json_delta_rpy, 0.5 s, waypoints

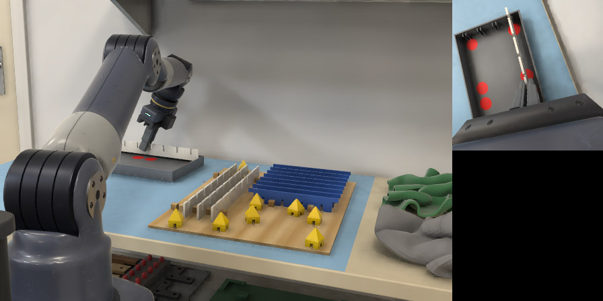R 723 210 843, 4 42 -91, 100 -8 1, 3. Base. Camera -534 -448 1171, 92 31 -23, 33 -94 2

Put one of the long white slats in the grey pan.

{"arm": {"position": {"x": 0.0, "y": 0.7, "z": -5.9}, "grip": 0.00}, "base": {"forward": -0.2, "left": 0.1, "turn_left": 0.0}}
